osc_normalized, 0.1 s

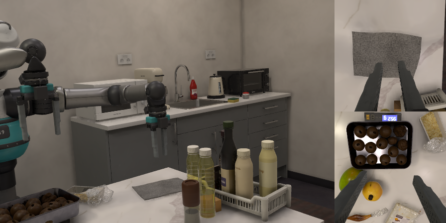R 398 44 275, 0 0 -100, 0 100 0, 80. L 379 466 124, 2 0 -100, 6 100 0, 26. Camera 1404 -276 470, -79 60 -15, 61 79 -5

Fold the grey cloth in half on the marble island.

[0.000, 0.000, 0.000, 0.000, 0.000, 0.000, -1.00, -0.007, 0.004, 0.001, 0.004, 0.003, -0.063, 0.35]
